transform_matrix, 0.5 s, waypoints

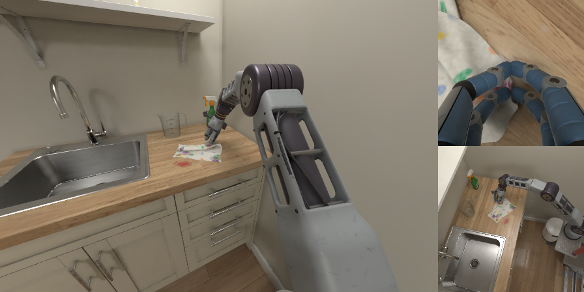R 1067 34 942, 24 32 -92, 80 -61 0, 0, tips 18 -4 147, 18 5 148, -18 7 148, -18 -8 148. Base. Head -14 28. Camera 333 168 1294, 86 -22 -47, -25 -97 0
matrix: 0.557 0.795 0.241 1.067 0.728 -0.607 0.320 0.034 0.401 -0.003 -0.916 0.942; gripper: 0.000; thumb: 0.018 -0.004 0.147; index: 0.018 0.005 0.148; middle: -0.018 0.007 0.148; ring: -0.018 -0.008 0.148
base: 0.000 0.000 0.000
head: -0.249 0.486

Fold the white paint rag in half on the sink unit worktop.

matrix: 0.415 0.895 0.163 1.041 0.822 -0.446 0.354 0.039 0.389 -0.013 -0.921 1.010; thumb: 0.018 0.025 0.128; index: 0.018 -0.038 0.116; middle: -0.018 -0.034 0.118; ring: -0.018 0.033 0.118
base: 0.000 0.001 0.000
head: -0.251 0.487
